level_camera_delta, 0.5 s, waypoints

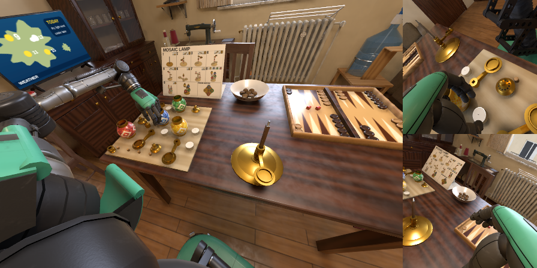R 434 129 133, -36 92 13, -12 -19 98, 96, tips 15 -12 123, 21 106 124, 4 106 125, -13 107 122, -28 104 102. L -263 364 460, -1 100 -4, -84 1 55, 40, tips 15 -19 124, 24 -74 125, 6 -74 125, -10 -40 66, -21 -39 60. Base. Head 35 37. Camera 475, -8 72 69, 99 11 0

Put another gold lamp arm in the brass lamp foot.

R500500500t500500500 L458559519505528498501t500500500l500500500 B500500500
